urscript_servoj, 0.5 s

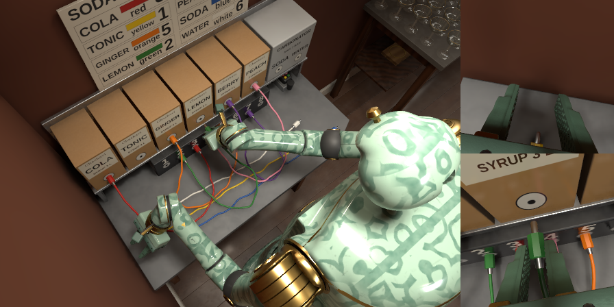R joints 40 -8 -54 78 24 -99 85, 534 56 172, 64 0 -76, 0 -100 0, 17. L joints 7 7 7 101 9 -121 116, 374 450 98, 1 64 -77, 100 -2 0, 41. Torso joints 479. Base. Camera 54 369 1212, 33 -27 -90, -61 -79 2
servoj([0.6963, -0.1368, -0.9357, 1.3549, 0.4167, -1.7314, 1.4862]) # right
rq_move(215) # right
servoj([0.1208, 0.1273, 0.1238, 1.7598, 0.1500, -2.1202, 2.0198]) # left
rq_move(161) # left
set_torso([0.479])
set_base([0.000, 0.000, 0.0000])

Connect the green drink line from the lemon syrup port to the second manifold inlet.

servoj([0.6972, -0.1375, -0.9348, 1.3541, 0.4174, -1.7318, 1.4861]) # right
rq_move(255) # right
servoj([0.2705, 0.1560, 0.0511, 1.3664, 0.0797, -1.9524, 2.1792]) # left
rq_move(172) # left
